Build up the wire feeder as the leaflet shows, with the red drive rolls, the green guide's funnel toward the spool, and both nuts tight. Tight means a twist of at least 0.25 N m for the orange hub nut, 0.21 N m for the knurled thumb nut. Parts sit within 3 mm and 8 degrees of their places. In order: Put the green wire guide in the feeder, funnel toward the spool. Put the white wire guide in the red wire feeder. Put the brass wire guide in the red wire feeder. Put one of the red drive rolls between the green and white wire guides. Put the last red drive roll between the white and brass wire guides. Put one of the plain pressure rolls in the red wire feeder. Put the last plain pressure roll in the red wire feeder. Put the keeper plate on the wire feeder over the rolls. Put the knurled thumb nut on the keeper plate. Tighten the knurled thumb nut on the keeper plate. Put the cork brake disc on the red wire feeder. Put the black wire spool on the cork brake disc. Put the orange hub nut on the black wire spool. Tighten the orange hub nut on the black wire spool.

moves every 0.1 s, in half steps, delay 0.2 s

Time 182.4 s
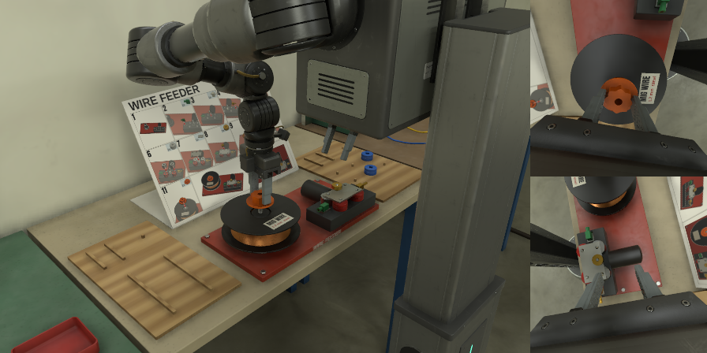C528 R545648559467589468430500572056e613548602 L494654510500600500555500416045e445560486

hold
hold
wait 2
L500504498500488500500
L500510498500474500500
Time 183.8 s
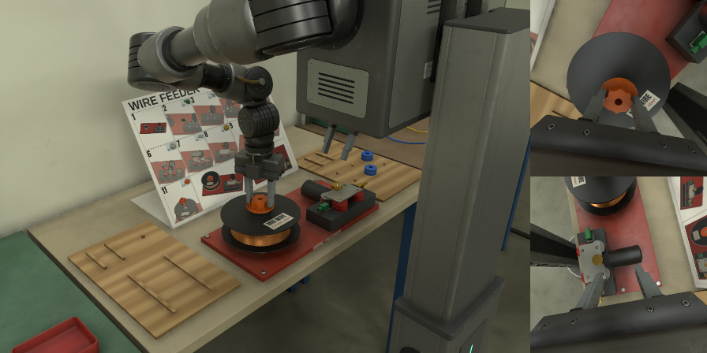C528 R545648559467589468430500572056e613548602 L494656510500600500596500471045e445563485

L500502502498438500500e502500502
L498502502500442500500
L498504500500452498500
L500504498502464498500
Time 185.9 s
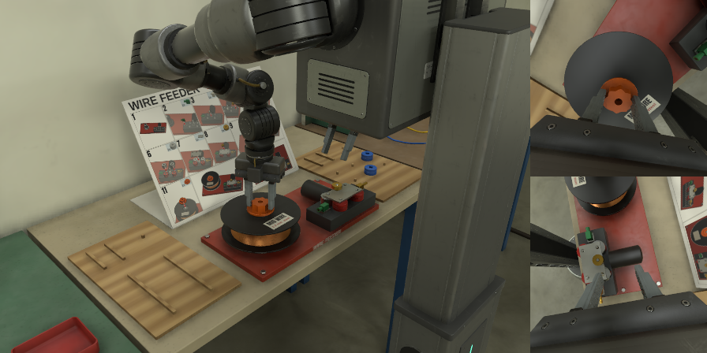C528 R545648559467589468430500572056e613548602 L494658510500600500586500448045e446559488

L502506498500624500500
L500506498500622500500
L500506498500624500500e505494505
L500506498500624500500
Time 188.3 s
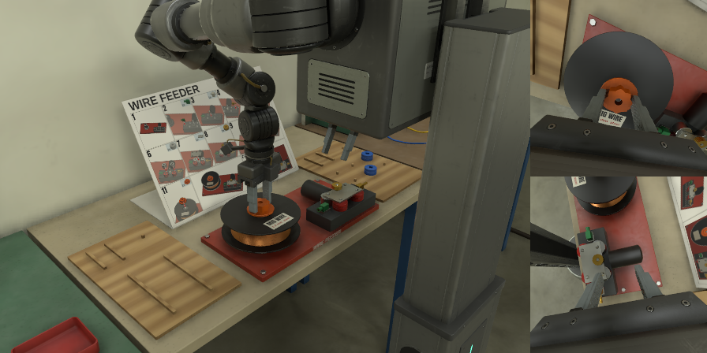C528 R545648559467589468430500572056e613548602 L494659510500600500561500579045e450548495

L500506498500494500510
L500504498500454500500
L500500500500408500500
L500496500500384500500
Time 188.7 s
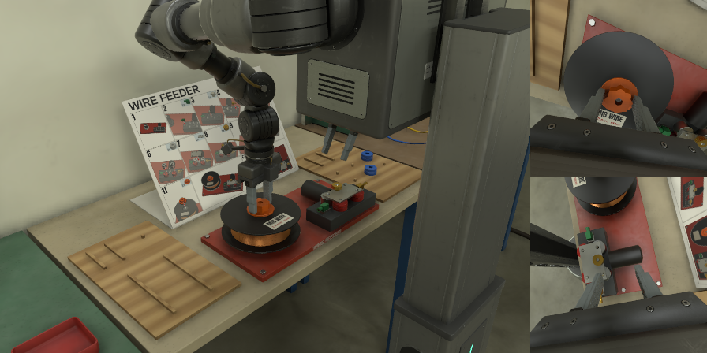C528 R545648559467589468430500572056e613548602 L494659510500600500551500586055e450549495

L502496498500378500500
L500498500500380500500
L500500500500380500500
L500500500500378502500
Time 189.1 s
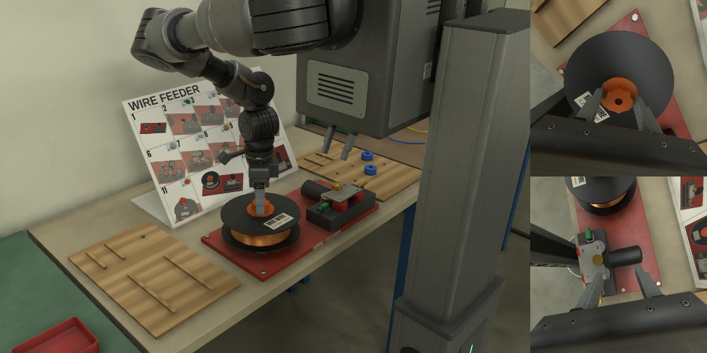C528 R545648559467589468430500572056e613548602 L494659510500600500480500598055e447555490

L500500500500378502500
L500502500500378500500
L500502500500378500500
L502500498500378500500
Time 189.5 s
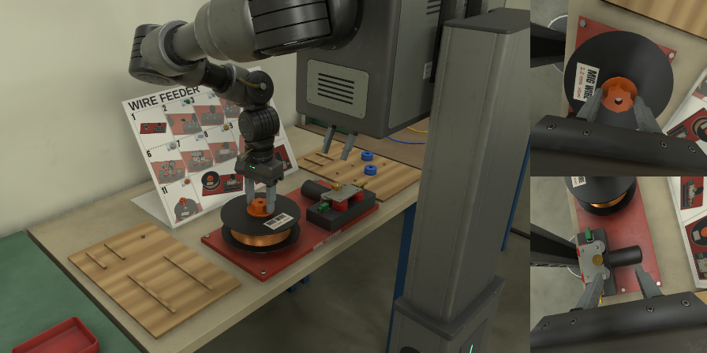C528 R545648559467589468430500572056e613548602 L494659510500600500413500549055e445562486

L502500500500378500500e499510494
L498500500500380502500e500498502
L498500500500378502500e502500502
L500500500500378500500e500498500
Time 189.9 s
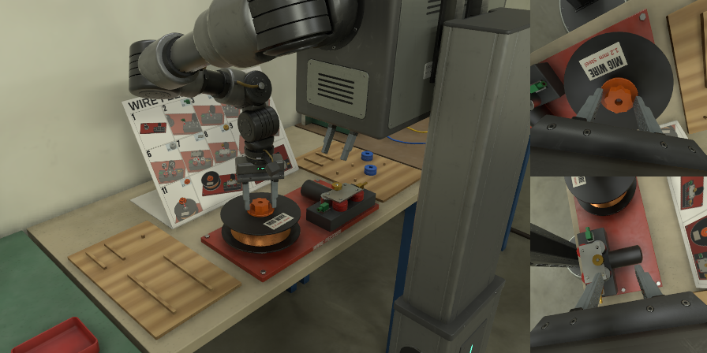C528 R545648559467589468430500572056e613548602 L494659510500600500411500455055e445565484

L500500500500378500500
L500500500500380500500e500498502
L500500500500380500500e500500502
L500498500500378500500e501492506
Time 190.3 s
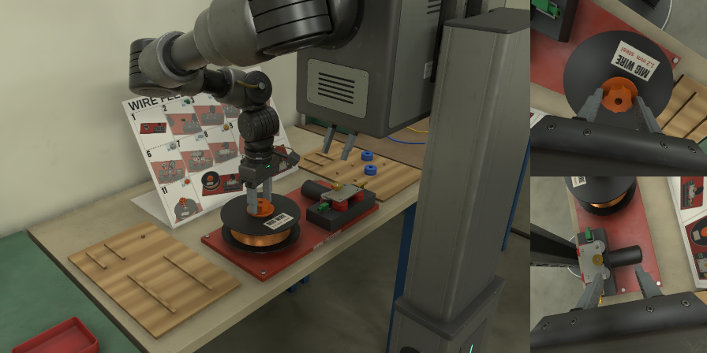C528 R545648559467589468430500572056e613548602 L494659510500600500466500406055e445565484

L502500500500378500500
L502500500500378500500e503496504
L500500500500376500500e500498502
L500498500500378500500e500496502
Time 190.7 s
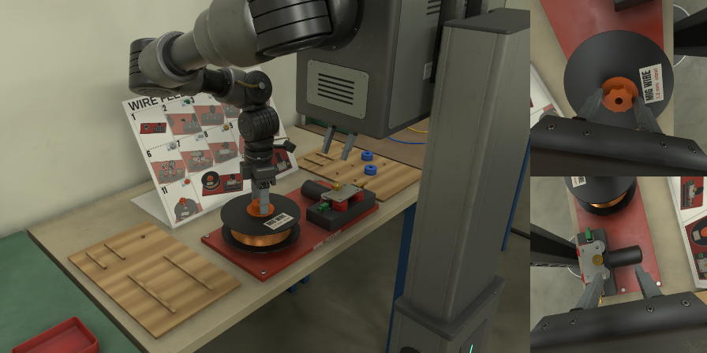C528 R545648559467589468430500572056e613548602 L494659510500600500549500413055e445565484

L500498500500378500500e498500498
L500500498500378500500
L500500498500386500460e498518488
L500500498500426500460
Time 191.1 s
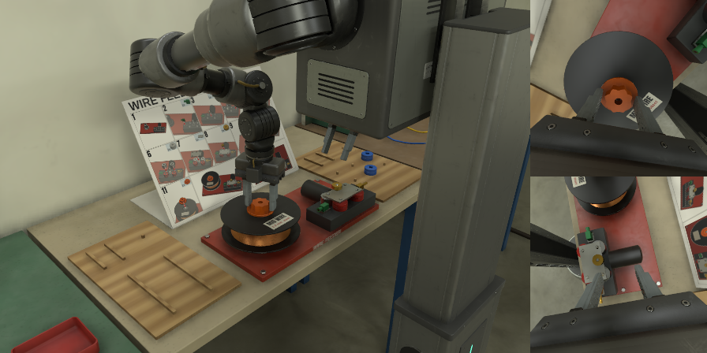C528 R545648559467589468430500572056e613548602 L494659510500600500598500482055e445566484

L500498500500476500460
L500500500500542500490
L500500500500594500490
L500500500500620500490e500470518
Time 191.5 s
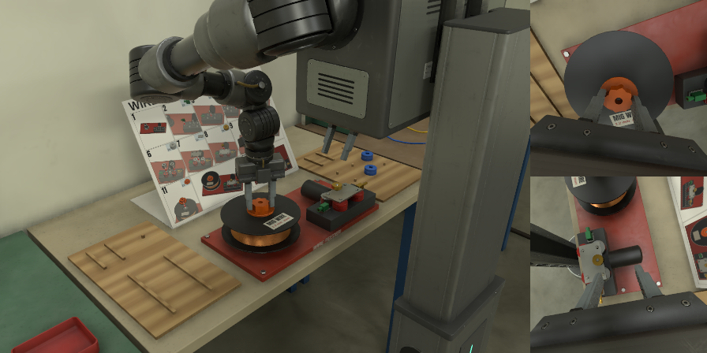C528 R545648559467589468430500572056e613548602 L494659510500600500598500521044e445567483

L500500500500624500500
L500500500500624500500
L500500500500624500500e507472519
L500500500500624500500
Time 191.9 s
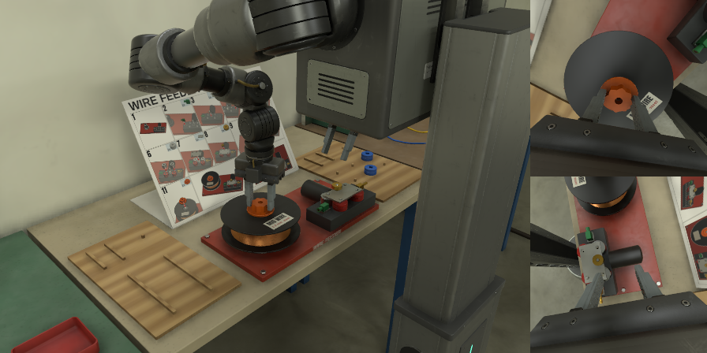C528 R545648559467589468430500572056e613548602 L494659510500600500581500442044e445561486

L502500500500626500500
L502500500500626500500e511470521
L502500500500626500500
L502502500500626500500
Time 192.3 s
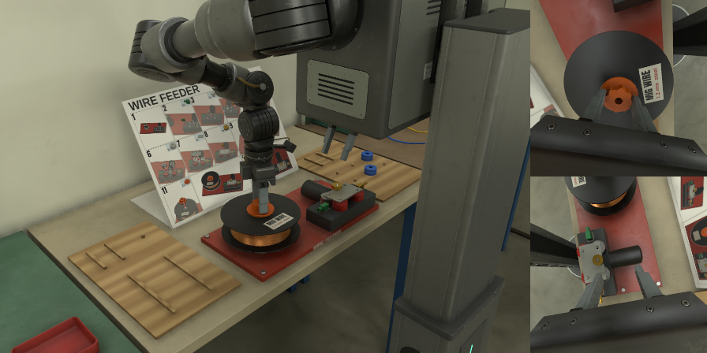C528 R545648559467589468430500572056e613548602 L494659510500600500496500400044e447555490

L502502498500624500500e507490509
L502502498500624500500e502498502
L502500498500624500500e500500500
L500502498500626500500e497506496
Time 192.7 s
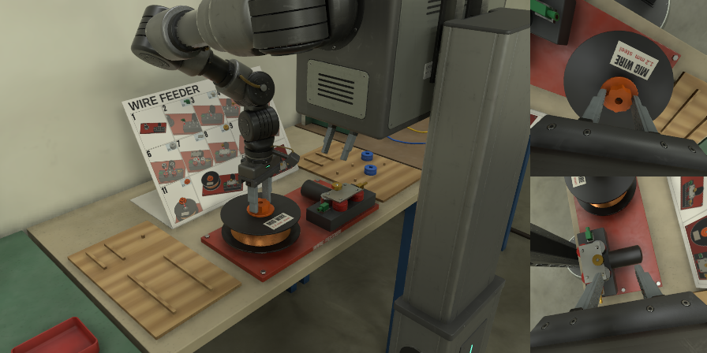C528 R545648559467589468430500572056e613548602 L494659510500600500427500432044e448552493

L500502498500626500500
L500502498500624500500e500504498
L500502498500626500500e500500500
L500502498500624500500e497506496
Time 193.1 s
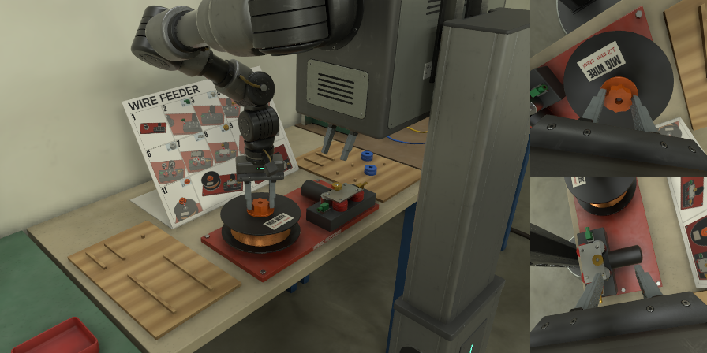C528 R545648559467589468430500572056e613548602 L494659510500600500403500525044e449552493

L500502498500626500500e500500500
L500502498500624500500e497506496
L500502498500624500500e497506496
L500502498500624500500e497506496
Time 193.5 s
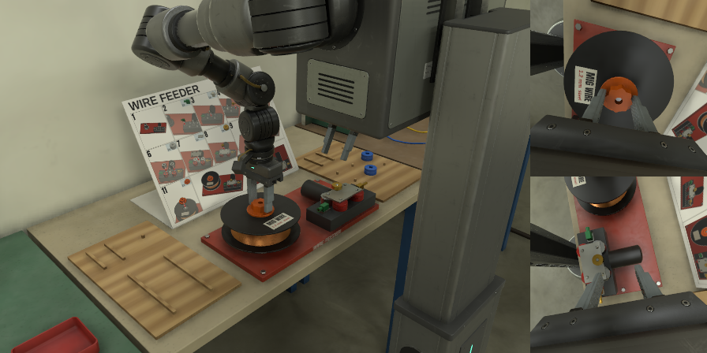C528 R545648559467589468430500572056e613548602 L494659510500600500448500586044e449552493

L500502498500626500500
L500502498500624500500
L500500498500616500500
L500500498500574500500
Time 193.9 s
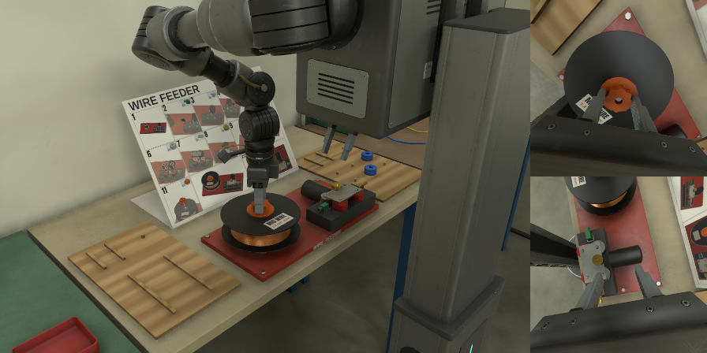C528 R545648559467589468430500572056e613548602 L494659510500600500533500594044e450550494

L500500498500532500500
hold
hold
L500500498500500500514
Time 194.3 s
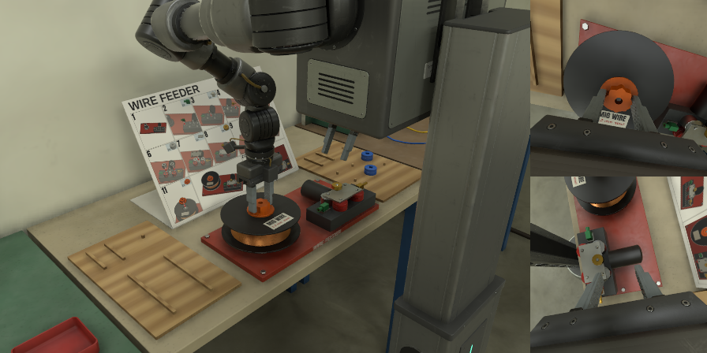C528 R545648559467589468430500572056e613548602 L494659510500600500571500570044e451548495

L500500498500494500511
L500500498500452500500
L500500498500406500500
L498500500500382500500
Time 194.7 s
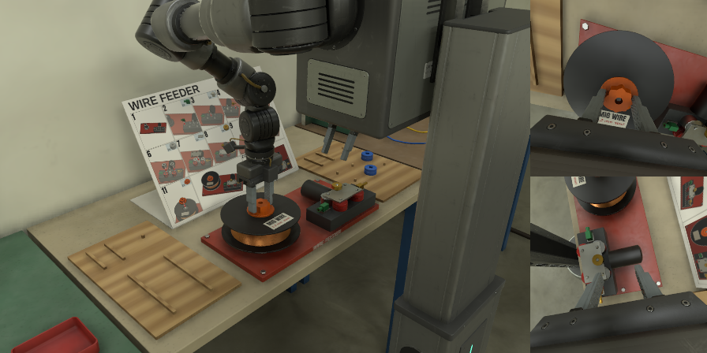C528 R545648559467589468430500572056e613548602 L494659510500600500554500584055e450549495

L498500500500376500500
L498500502500374500500
L500502500500376500500
L500500500500376500500
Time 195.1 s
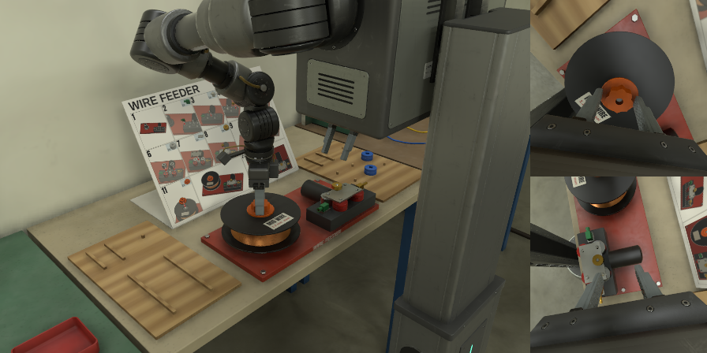C528 R545648559467589468430500572056e613548602 L494659510500600500480500598055e447556490

L500500500500376502500
L500500500500376502500e496524486
L502500500500376500500
L502500502502376500500
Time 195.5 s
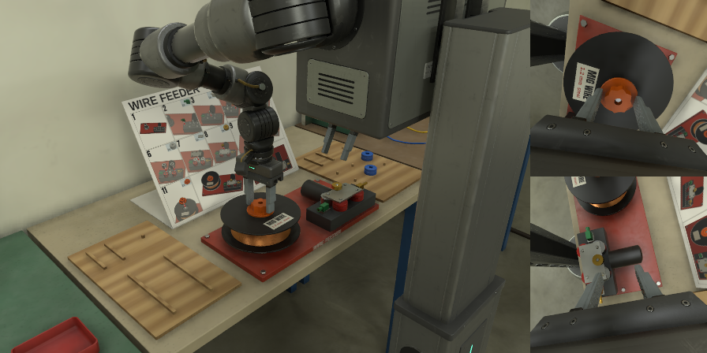C528 R545648559467589468430500572056e613548602 L494659510500600500407500537055e446562486

L500500500500374500500e500520488
L498500498500376500500e502504498
L500500500500376500500e502500502
L502500500500376500500e503498504
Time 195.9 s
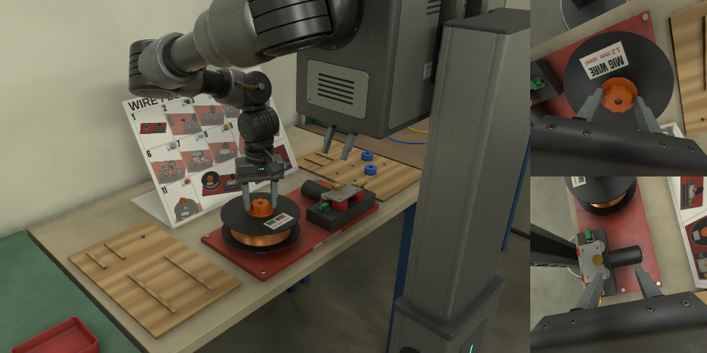C528 R545648559467589468430500572056e613548602 L494659510500600500408500461055e445565484

L502500500500376500500
L500500500500376500500e502498502
L500502498498376500500
L500500500498376500500e503492508
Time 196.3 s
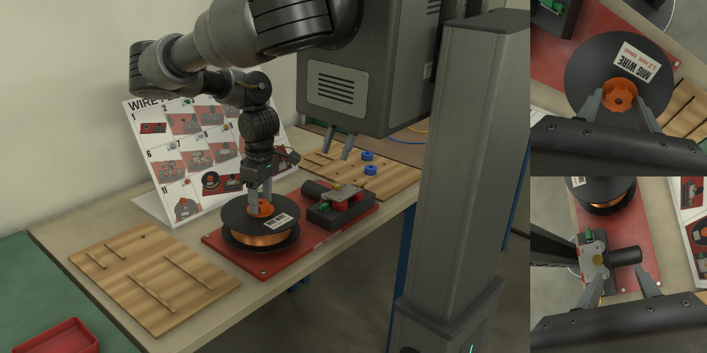C528 R545648559467589468430500572056e613548602 L494659510500600500472500404055e445566483

L500500498500376500500
L498498502500374500500e501494504
L500500498500376500500e500500500
L500500500500376500500e501492506
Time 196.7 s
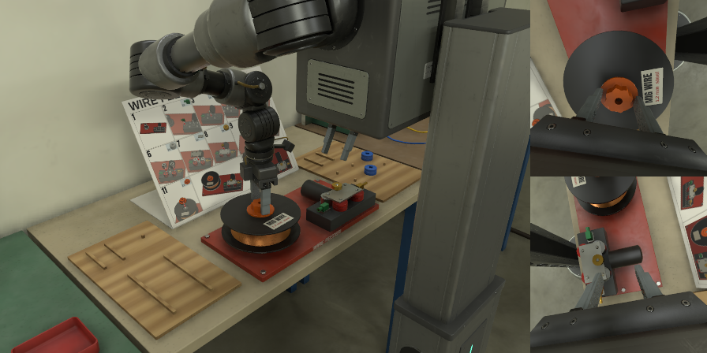C528 R545648559467589468430500572056e613548602 L494659510500600500565500424055e445566484

L502500498500374500500e500500500
L500500500500376500500
L500500500500384500460
L498500498500422500460
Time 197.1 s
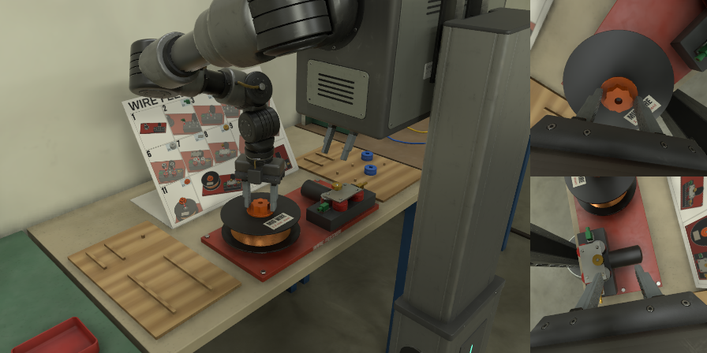C528 R545648559467589468430500572056e613548602 L494659510500600500600500491055e445566483

L500500500500476500460
L500500500500544500490e499486508
L500500500500594500490
L500500500500620500490
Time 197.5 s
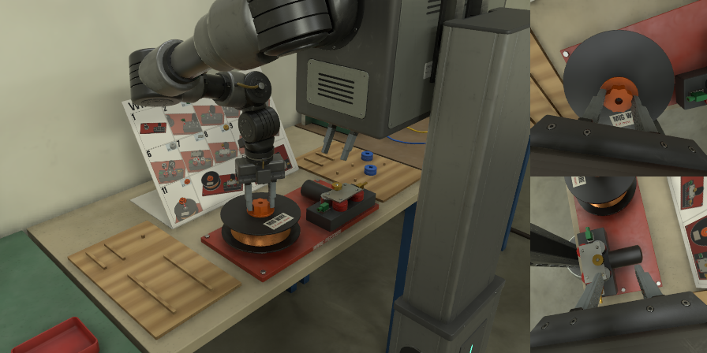C528 R545648559467589468430500572056e613548602 L494659510500600500599500513044e445568482

L500500500500626500500e503470520
L500500500500624500500
L500500500500624500500
L500498500500626500500e507468519
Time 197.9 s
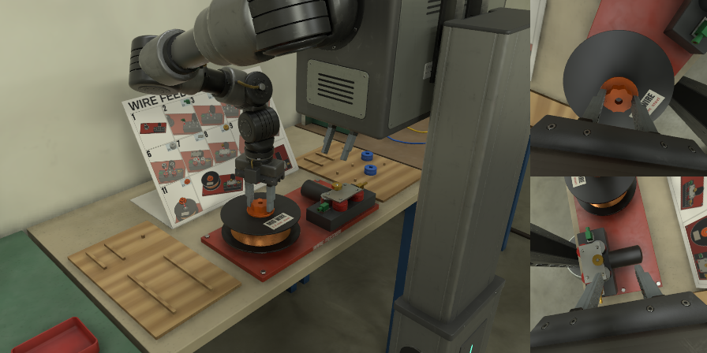C528 R545648559467589468430500572056e613548602 L494659510500600500575500433044e446562486

L500498500500624500500
L502498500500624500500
L502498500500624500500e511468523
L502498500500626500500
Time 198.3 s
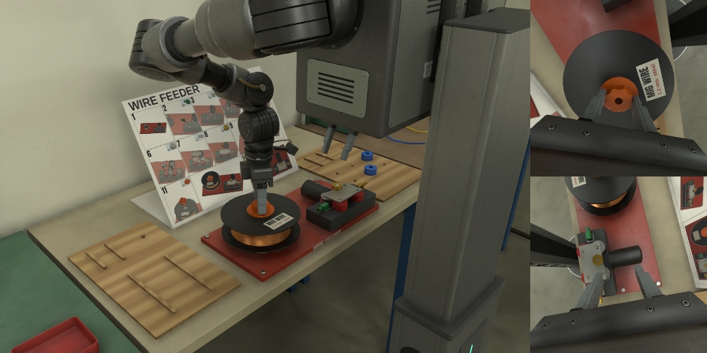C528 R545648559468589468430500572056e613548602 L494659510500600500484500401044e447556490

L502498500500624500500e505486509
L502498498500624500500e500500500
L502498498500624500500e500504498
L502498498500624500500e500498500
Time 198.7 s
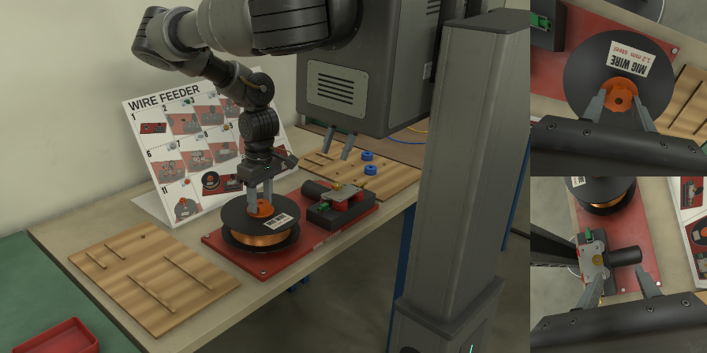C528 R545648559467589468430500572056e613548602 L494659510500600500414500450044e448553492

L500498498500624500500e500498500
L500500498500624500500e497504496
L500500498500624500500
L500500498500626500500e500500500
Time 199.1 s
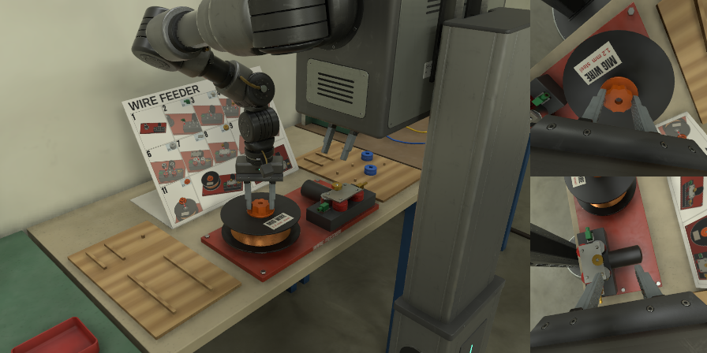C528 R545648559467589468430500572056e613548602 L494659510500600500406500535044e448553492

L500500498500626500500e500500500
L498500498500624500500e495506495
L498500498500624500500
L498500498500622500500e498502498
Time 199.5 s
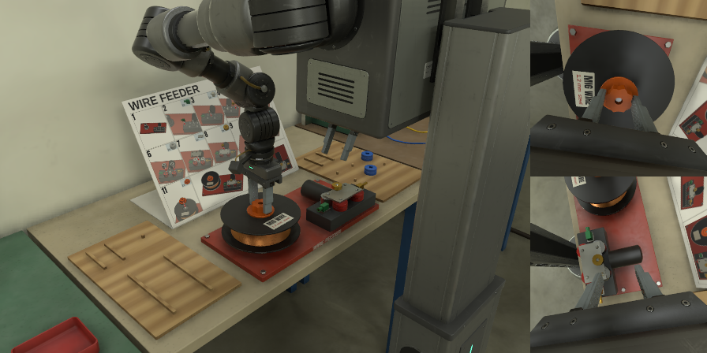C528 R545648559467589468430500572056e613548602 L494659510500600500469500595044e449553492

L498500498500624500500
L500500498500624500500
L500500498500616500500
L500500498500576500500
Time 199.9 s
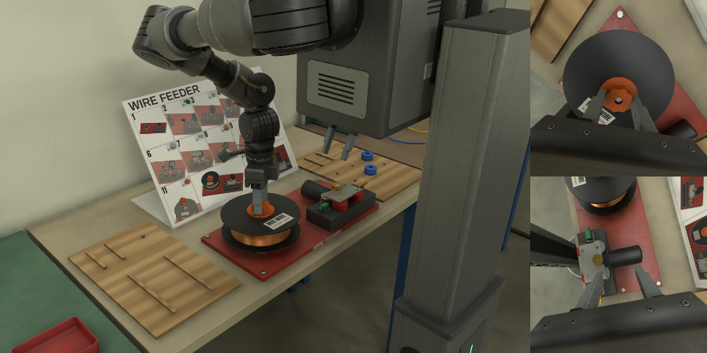C528 R545648559467589468430500572056e613548602 L494660510500600500543500590044e450551494

L500500498500532500500
hold
hold
L500500500500500500514
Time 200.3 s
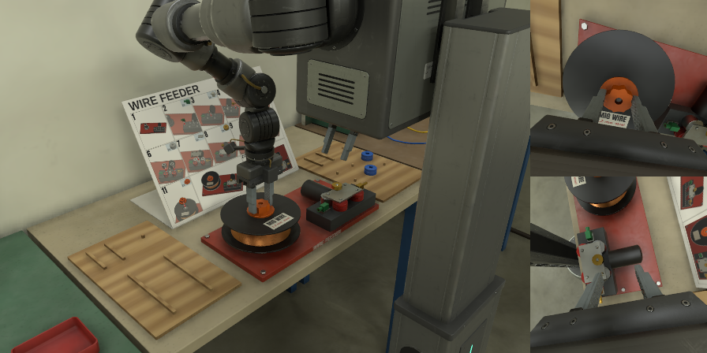C528 R545648559467589468430500572056e613548602 L494660510500600500571500570044e451548495

L500500500500492500511
L500500500500452500500
L500500500500406500500
L498500500500382500500
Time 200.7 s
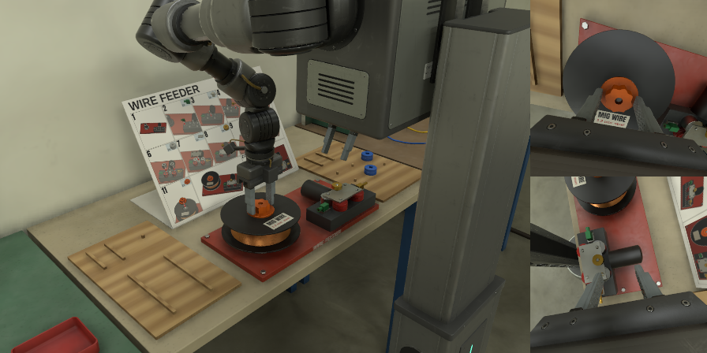C528 R545648559467589468430500572056e613548602 L494660510500600500561500579055e450549495

L498500500500376500500
L500500500500376500500
L500500500500376500500
L500500498500376500500
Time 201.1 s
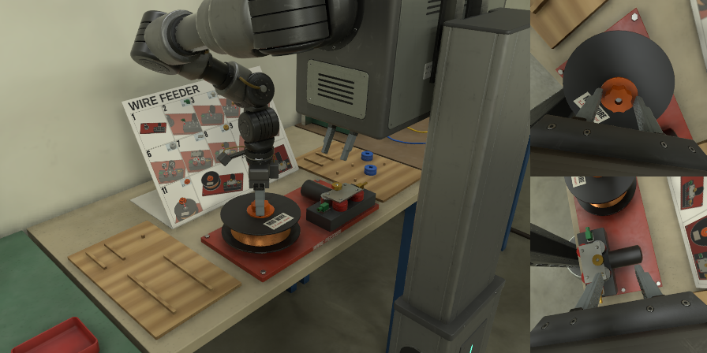C528 R545648559467589468430500572056e613548602 L494660510500600500480500598055e447556490

L500498500500374502500
L502500500500374500500
L500500500500376500500
L500500500500374500500
